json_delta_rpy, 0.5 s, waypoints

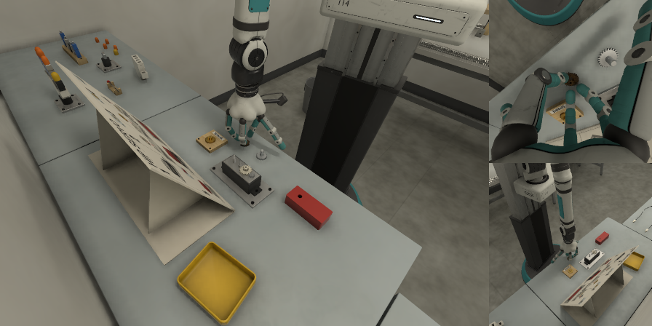R 393 -167 850, 0 0 -100, 98 -19 0, 22, tips 0 -19 146, 113 -37 129, 11 15 147, -11 16 147, -113 -37 129. Base. Camera 862 157 1334, -57 -39 -73, -59 81 3

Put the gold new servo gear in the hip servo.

{"arm": {"position": {"x": 11.8, "y": -16.2, "z": 35.0}, "thumb": {"thumb_x": 0.0, "thumb_y": -0.3, "thumb_z": 0.9}, "index": {"index_x": 0.0, "index_y": 0.1, "index_z": -0.4}, "middle": {"middle_x": 0.2, "middle_y": 0.3, "middle_z": 0.1}, "ring": {"ring_x": 0.4, "ring_y": -0.2, "ring_z": 0.3}, "little": {"little_x": 0.6, "little_y": 0.0, "little_z": 0.0}}, "base": {"forward": 0.1, "left": 0.0, "turn_left": 0.0}}
